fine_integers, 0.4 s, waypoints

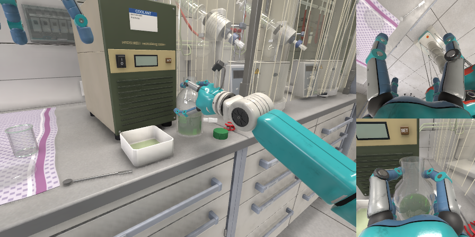R 584 -371 140, 100 0 1, 1 -69 -72, 82, tips 0 -37 122, 25 0 123, 0 59 123, -66 0 120. L 419 -12 273, 0 0 -100, 0 -100 0, 126, tips 0 73 123, 73 0 123, 0 -73 123, -73 0 123. Camera 155 -51 247, 79 -51 -33, -54 -84 0
58358,-37104,13989,-17325,7403,-17511,8247,0,-3656,12240,2508,0,12322,0,5932,12266,-6633,0,12040,41915,-1227,27329,-31414,-10,39,12610,0,7274,12311,7282,0,12307,0,-7281,12307,-7281,0,12307

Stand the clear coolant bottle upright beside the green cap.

58377,-37082,13813,-17233,7434,-17499,6750,0,-1576,11540,-1639,0,9756,0,976,11234,-1066,0,11289,41864,-1199,27351,-31417,-17,22,12610,0,7274,12311,7282,0,12307,0,-7281,12307,-7281,0,12307
